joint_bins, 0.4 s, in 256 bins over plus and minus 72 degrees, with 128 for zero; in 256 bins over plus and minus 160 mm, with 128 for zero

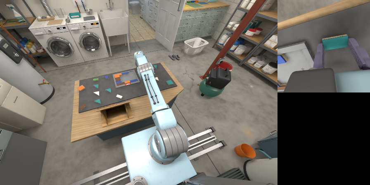R joints 5 80 -15 34 2 63 -28, 816 -108 31, 24 -2 -97, -6 -100 0, 50. Torso joints 595. Base. Camera 10 161 744, 57 -19 -80, -32 -95 0

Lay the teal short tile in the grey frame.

126 122 128 136 128 127 129 156 128 128 128 128
